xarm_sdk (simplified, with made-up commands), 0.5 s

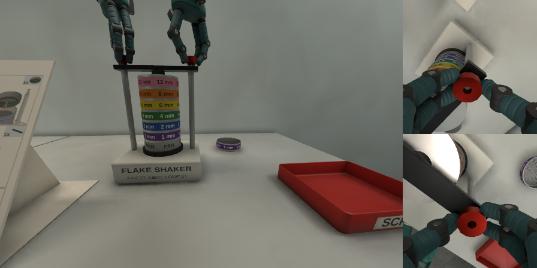R 563 -102 301, 0 0 -100, 51 -86 0, 21, tips 0 -19 145, 12 19 146, -12 19 146. L 602 61 302, 0 -2 -100, 91 41 -1, 20, tips 0 18 145, 12 -19 147, -12 -19 147. Base. Head -16 14. Camera 191 -26 200, 93 -27 -25, -28 -96 0
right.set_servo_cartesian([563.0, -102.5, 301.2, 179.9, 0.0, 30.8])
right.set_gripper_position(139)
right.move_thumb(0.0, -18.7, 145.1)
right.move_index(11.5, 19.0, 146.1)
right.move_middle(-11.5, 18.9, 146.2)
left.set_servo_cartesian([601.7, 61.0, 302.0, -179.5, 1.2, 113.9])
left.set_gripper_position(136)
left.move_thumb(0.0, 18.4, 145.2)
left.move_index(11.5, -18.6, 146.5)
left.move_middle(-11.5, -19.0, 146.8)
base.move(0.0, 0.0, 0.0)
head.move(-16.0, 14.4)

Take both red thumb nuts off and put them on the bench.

right.set_servo_cartesian([562.7, -104.8, 303.5, 179.9, 0.0, 92.0])
right.set_gripper_position(38)
right.move_thumb(0.0, -0.7, 137.1)
right.move_index(11.5, 6.1, 141.0)
right.move_middle(-11.5, 5.0, 141.2)
left.set_servo_cartesian([600.9, 62.0, 303.2, -178.5, 0.2, 174.6])
left.set_gripper_position(35)
left.move_thumb(0.0, -0.8, 137.1)
left.move_index(11.5, -3.8, 140.6)
left.move_middle(-11.5, -2.1, 140.9)
base.move(0.0, -0.1, 0.0)
head.move(-15.9, 14.4)
